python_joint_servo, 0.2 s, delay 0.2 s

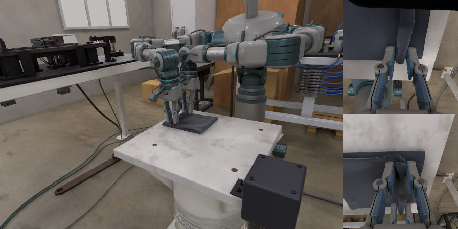R joints 110 34 -94 97 93 -89 -119, 550 -135 690, -8 -3 -100, 4 -100 2, 18. L joints 108 -2 -92 96 82 -87 101, 440 -136 691, 9 -3 -100, 3 -100 3, 18. Torso joints 113. Base. Camera 1124 296 987, -74 -56 -36, -58 81 -7
right.servo_j([1.928, 0.587, -1.649, 1.698, 1.620, -1.555, -2.075])
right.gripper.move(0.018)
left.servo_j([1.891, -0.039, -1.612, 1.682, 1.440, -1.521, 1.761])
left.gripper.move(0.018)
torso.move(0.113)
base.move(0.000, 0.000, 0.000)

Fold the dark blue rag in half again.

right.servo_j([1.923, 0.653, -1.643, 1.701, 1.612, -1.562, -2.137])
left.servo_j([1.883, -0.128, -1.607, 1.584, 1.436, -1.526, 1.752])
